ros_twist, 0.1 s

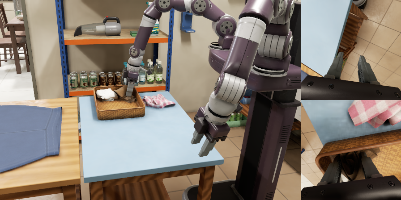R 509 -310 835, 21 0 -98, 0 100 0, 49. L 421 411 942, 12 -32 -94, -16 93 -33, 38. Base. Camera 756 1064 1398, -24 -89 -40, -97 25 3

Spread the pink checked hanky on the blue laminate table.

right_twist: {linear: {x: -0.003, y: 0.019, z: 0.075}, angular: {x: 0.00, y: 0.00, z: 0.00}}
right_gripper: {position: 0.049}
left_twist: {linear: {x: -0.002, y: -0.027, z: 0.001}, angular: {x: 0.55, y: 0.09, z: -0.83}}
left_gripper: {position: 0.038}
cmd_vel: {linear: {x: 0.000, y: 0.000}, angular: {z: 0.00}}
